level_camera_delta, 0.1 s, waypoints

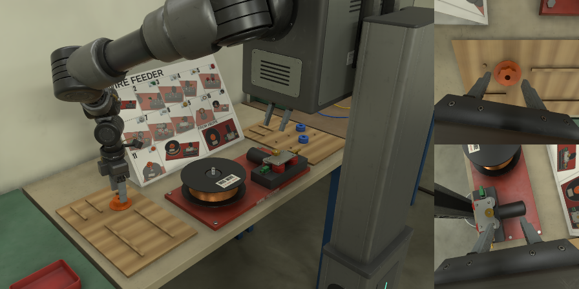R 187 572 1250, -32 89 -32, -70 0 71, 56. L -303 678 1010, 0 100 0, 53 0 -85, 66. Base. Camera 731, -1 46 89, 100 1 0

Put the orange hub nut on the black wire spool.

R499500499499500501500 L502509499
